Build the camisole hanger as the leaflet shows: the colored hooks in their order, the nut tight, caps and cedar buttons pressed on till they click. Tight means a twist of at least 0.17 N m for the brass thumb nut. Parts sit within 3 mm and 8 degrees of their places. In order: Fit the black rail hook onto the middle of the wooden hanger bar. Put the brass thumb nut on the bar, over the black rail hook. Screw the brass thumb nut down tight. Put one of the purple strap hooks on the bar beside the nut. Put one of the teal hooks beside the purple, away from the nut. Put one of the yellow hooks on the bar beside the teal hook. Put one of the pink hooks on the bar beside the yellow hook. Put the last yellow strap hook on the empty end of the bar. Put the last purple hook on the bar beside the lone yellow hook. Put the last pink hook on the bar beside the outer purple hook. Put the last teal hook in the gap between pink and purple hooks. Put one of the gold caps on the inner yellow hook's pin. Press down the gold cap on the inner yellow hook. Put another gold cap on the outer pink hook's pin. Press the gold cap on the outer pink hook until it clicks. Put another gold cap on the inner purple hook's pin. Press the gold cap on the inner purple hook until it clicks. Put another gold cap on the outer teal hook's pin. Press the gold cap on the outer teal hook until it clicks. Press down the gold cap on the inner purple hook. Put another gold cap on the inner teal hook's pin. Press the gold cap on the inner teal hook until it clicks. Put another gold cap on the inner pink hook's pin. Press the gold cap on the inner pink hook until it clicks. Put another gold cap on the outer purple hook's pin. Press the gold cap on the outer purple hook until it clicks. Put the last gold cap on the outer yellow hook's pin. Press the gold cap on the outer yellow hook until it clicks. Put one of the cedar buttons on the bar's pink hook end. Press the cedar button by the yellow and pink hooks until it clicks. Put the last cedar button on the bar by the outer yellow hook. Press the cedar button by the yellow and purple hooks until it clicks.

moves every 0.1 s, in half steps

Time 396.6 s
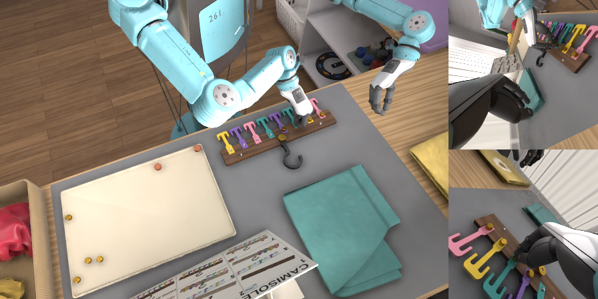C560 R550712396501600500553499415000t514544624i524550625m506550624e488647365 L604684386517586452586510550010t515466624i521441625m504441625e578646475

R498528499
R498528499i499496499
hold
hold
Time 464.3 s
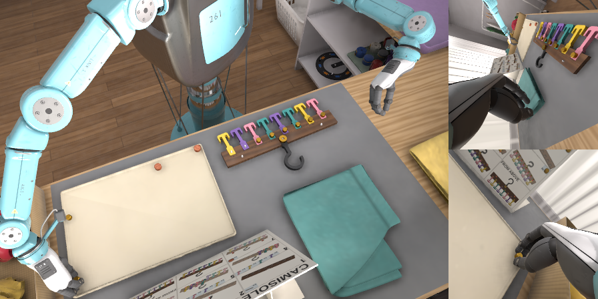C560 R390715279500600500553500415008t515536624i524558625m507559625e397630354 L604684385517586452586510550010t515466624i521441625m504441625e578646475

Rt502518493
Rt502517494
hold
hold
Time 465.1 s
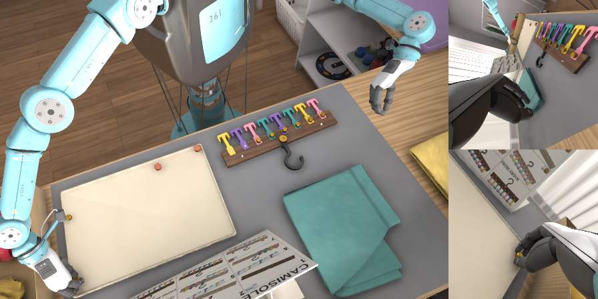C560 R390715279500600500553500415007t515536624i524558625m506559625e398630353 L604684385517586452586510550010t515466624i521441625m504441625e578645475

Rt500506498i499496499m501496498
R500502500e507498494
Rm500497499
hold
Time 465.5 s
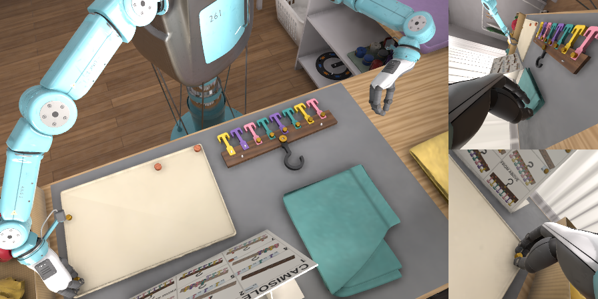C560 R390715278501600500553499415008t515535624i524558625m506559625e399630352 L604684385517586452586510550010t515466624i521441625m504441625e578645475

Re505496495
hold
R500496500
R501494502
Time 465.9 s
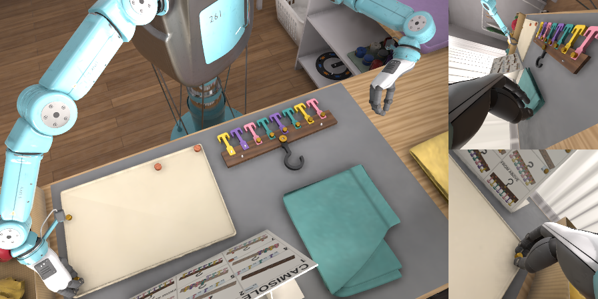C560 R390715279500600500553500415008t515535624i524557625m506559625e399629352 L604684385517586452586510550010t515466624i521441625m504441625e578646475

R501494502
R503494503
R505494505
R508494506
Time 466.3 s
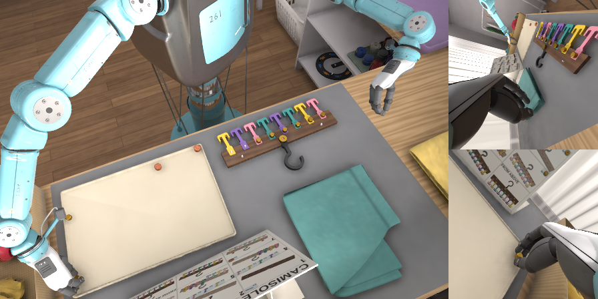C560 R391714279500600500553500415008t515535624i524557625m506559625e398625352 L604684385517586452586510550010t515466624i521441625m504441625e578645475

R511492509
R514492513
R516490514
R519490517
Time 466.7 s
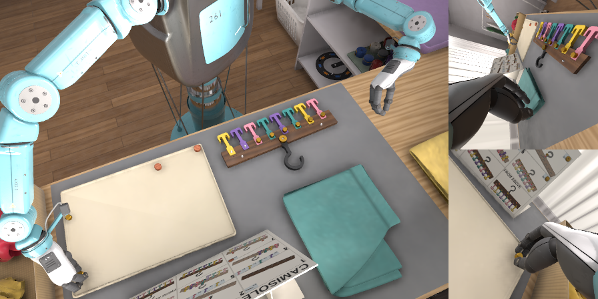C560 R394712282500600500553500415008t515535624i524557625m506559625e395619353 L604684385517586452586510550010t515466624i521441625m504441625e578646475

R525490522
R530490525
R533492528
R538492533
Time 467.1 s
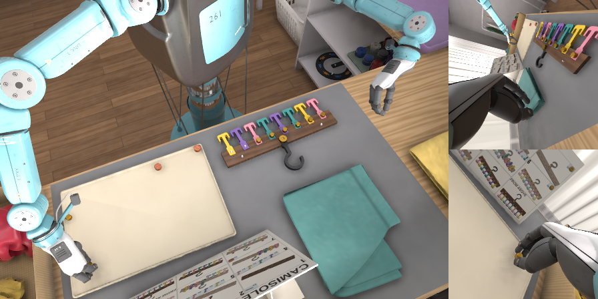C560 R401710288500600500552500415008t515535624i524557625m506559625e391611355 L604684385517586452586510550010t515466624i521441625m504441625e578646475

R544492538
R547490541
R550492544
R553492548
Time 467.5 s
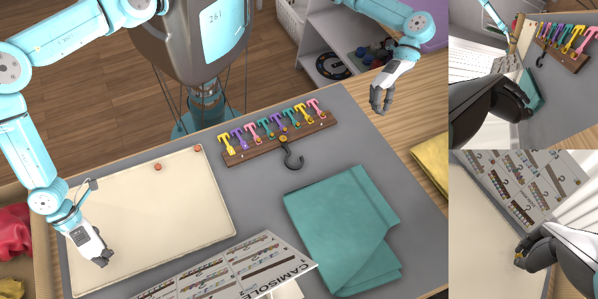C560 R411708296500600500552500415008t515535624i524557625m506559625e388605359 L604684385517586452586510550010t515466624i521441625m504441625e578646475

R558492550502502499500
R563494555502504499500
R566494558500506500500e473510530
R569494560500508500500
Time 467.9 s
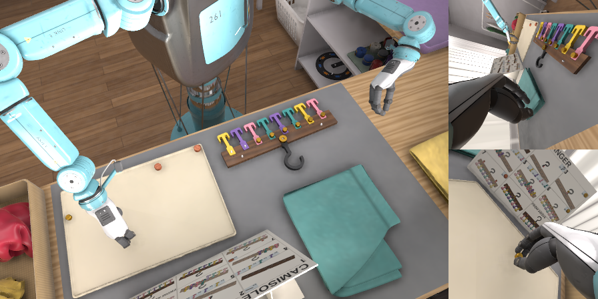C560 R425707308500600500549500413008t515535624i524557625m506559625e382605365 L604684385517586452586511550010t515466624i521441625m504441625e578646475

R574496562500508500500t502507498m500496498
R576496564501508498500
R577496566501508498500
R577496568500508500500
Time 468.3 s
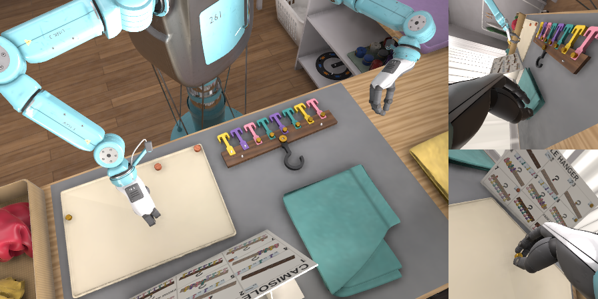C560 R441705322501600500544500410008t515535624i524557625m506559625e380609367 L604684385517586452586510550010t515466624i521441625m504441625e579646475

R582498569500508500500
R581498567502508499500
R579498567502508499500
R577498568501510502500
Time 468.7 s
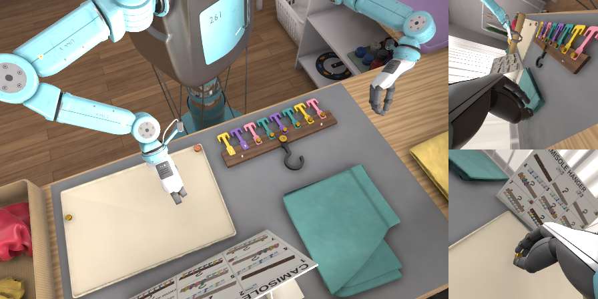C560 R459705336501600500538500407008t516535624i524557625m506559625e387614359 L604684385517586452586510550010t515466624i521441625m504441625e579646475

R577500566501510502500
R574502564500508500500e595532438
R572502563500508500500
R568502558500508500500
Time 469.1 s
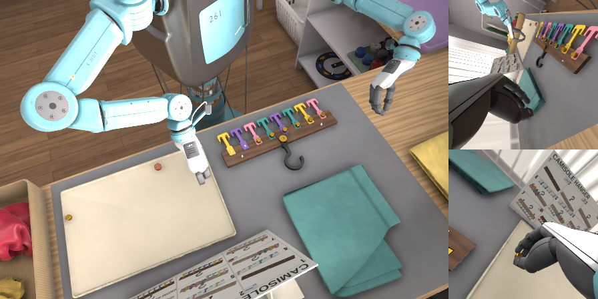C560 R475705350501600500531500405008t516535624i524557625m506559625e406620346 L604684385517586452586510550010t515466624i521441625m504441625e578645475

R566506556501508502500
R563504553501508502500
R558504550500508500500
R552504546500510500500e598532493
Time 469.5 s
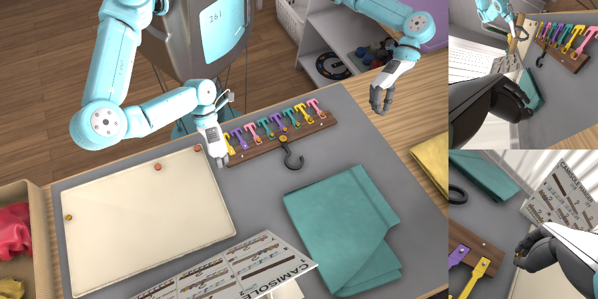C560 R488706361500600500525500403008t516535624i524557625m506559625e429629340 L604684385517586452586510550010t515466624i521441625m504441625e578646475

R549506542500510500500
R547506541500508500500
R542506538500508500500t500507498m500497499e576520512
R536506532500508500500
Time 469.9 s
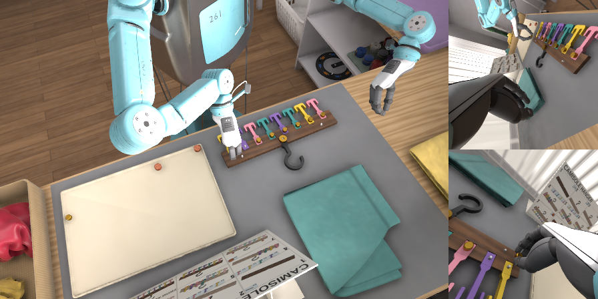C560 R496707368500600500519500402008t516535624i524557625m506559625e447635341 L604684385517586452586510550010t515466624i521441625m504441625e578645475

R532506526500508500500
R527508523500510500500
R524508520500508500500
R522506519500508500500
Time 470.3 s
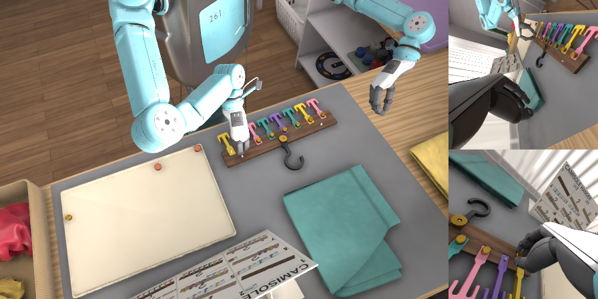C560 R502709373500600500513500401008t515535624i524557625m506559625e456639344 L604684385517586452586510550010t515466624i521441625m504441625e578645475

R516506514500508500500
R511506511500506500500e523508508
R510506507500504500500
R510506506500504500500
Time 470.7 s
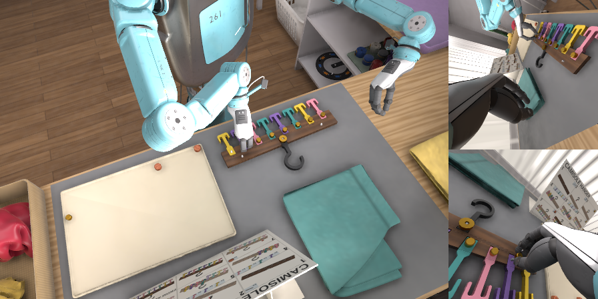C560 R506710376500600500508500400008t515535624i524557625m506559625e461642346 L604684385517586452586510550010t515466624i521441625m504441625e578646475

R505506505
R503506503
R502504501
R501504502
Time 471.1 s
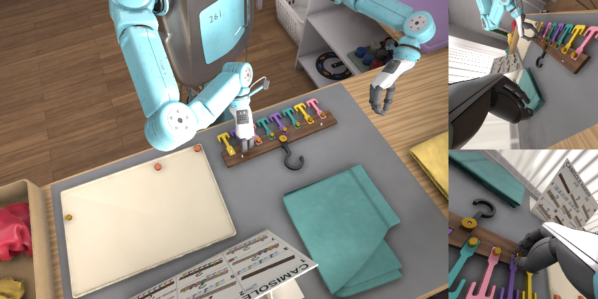C560 R506711376500600500507500400008t515535624i524557625m506559625e462643347 L604684385517586452586510550010t515466624i521441625m504441625e578646475

hold
hold
hold
R499504498
R499506498
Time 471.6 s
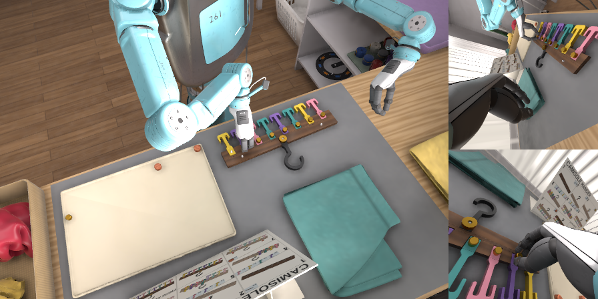C560 R506712376500600500507500400008t515535624i524557625m506559625e462643347 L604684385517586452586510550010t515466624i521441625m504441625e578646475

R498508501
R498506501t500506498i498495498
R500506500
hold
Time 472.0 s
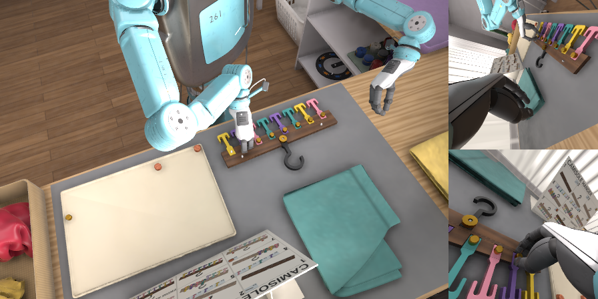C560 R506713377500600500507500400008t515535624i523557625m506559625e462644348 L604684385517586452586510550010t515466624i521441625m504441625e578646475

R500504500
hold
R500500500t500505499i500498499m500499499
hold
